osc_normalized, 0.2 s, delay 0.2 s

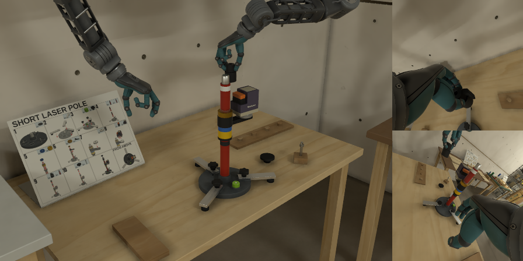R 29 -356 294, 0 0 -100, 62 78 0, 57, tips 15 11 124, 24 82 125, 7 83 125, -10 40 66. L 53 9 373, 0 0 -100, 92 39 0, 23, tips 15 -28 124, 24 -65 125, 6 -66 125, -10 -43 56. Base. Camera 1109 -988 805, -71 56 -42, 63 78 -2

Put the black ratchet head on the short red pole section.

[0.000, 0.000, 0.000, 0.000, 0.000, 0.000, -0.18, 0.000, 0.000, 0.000, 0.000, 0.000, 0.000, 0.000, 0.000, 0.000, 0.000, 0.000, 0.000, 0.098, -0.146, 0.144, 0.000, 0.001, -0.063, 0.83, 0.000, 0.000, 0.000, 0.000, 0.000, 0.000, 0.000, 0.000, 0.000, 0.000, 0.000, 0.000, 0.000, 0.000, 0.000]
